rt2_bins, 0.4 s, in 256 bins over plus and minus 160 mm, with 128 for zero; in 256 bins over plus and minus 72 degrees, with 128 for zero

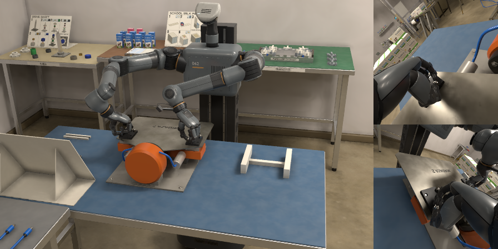R 576 -294 119, -2 -2 -100, -54 84 0, 3, tips 17 31 107, 25 58 109, 6 44 75, -13 40 66. L 568 16 120, 1 0 -100, -39 -92 0, 3, tips 17 -32 108, 25 -58 109, 6 -44 75, -13 -40 67. Base. Camera 2228 515 990, -87 -27 -41, -28 96 -3

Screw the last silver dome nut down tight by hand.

0 128 127 127 128 128 103 255 129 132 127 128 125 126 128 128 127 128 128 127 129 129 127 128 128 101 255 129 123 126 128 130 125 128 128 126 128 128 126 128 128 128
